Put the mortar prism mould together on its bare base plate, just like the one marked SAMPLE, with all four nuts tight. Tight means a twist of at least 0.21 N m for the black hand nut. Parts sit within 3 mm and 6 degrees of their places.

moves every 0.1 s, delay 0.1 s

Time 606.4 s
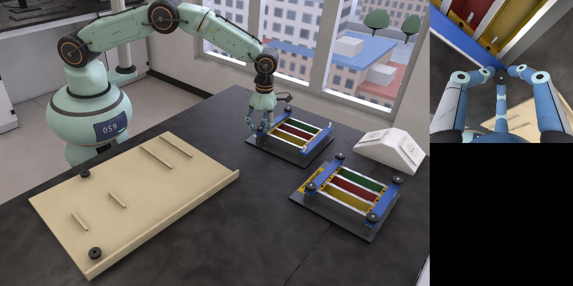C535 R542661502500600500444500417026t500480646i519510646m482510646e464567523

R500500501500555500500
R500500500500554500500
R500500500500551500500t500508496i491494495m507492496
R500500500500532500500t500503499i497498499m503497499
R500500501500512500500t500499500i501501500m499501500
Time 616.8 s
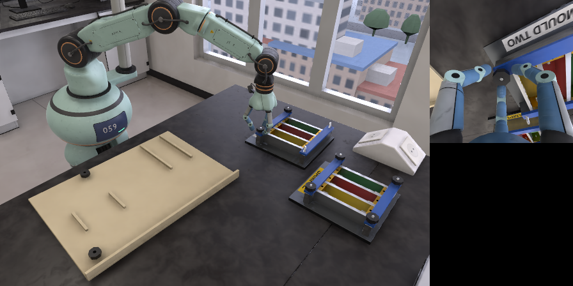C535 R542661503499600500600501498041t500472647i525514647m476514646e464567523

R500500500500445500500
R500500500500445500500
R500500500500446500500
R500500500500445500500
R500500500500445500500
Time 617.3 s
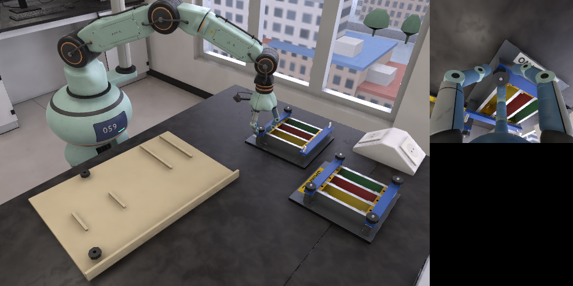C535 R542661502499600500552500586041t500472647i525514647m476514646e464567523

R500500500500446500500
R500500500500445500500
R500500500500446500500
R500500500500445500500t500505500i495497500m504498500
R500500500500445499500
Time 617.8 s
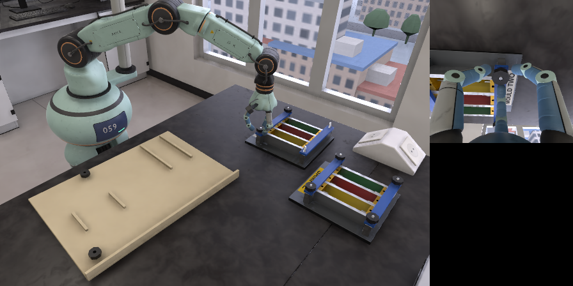C535 R542661502499600500453499588040t500472647i524514647m476514646e464568523

R500500500500449499500t500505500i495497499m504498500
R500500500500469500500t500505500i495497499m504498500
R500500500500489500500t500499500i495497500m504498500
R500500500500498500500t500499500m504498500
Rt500504499i498499499m502498499
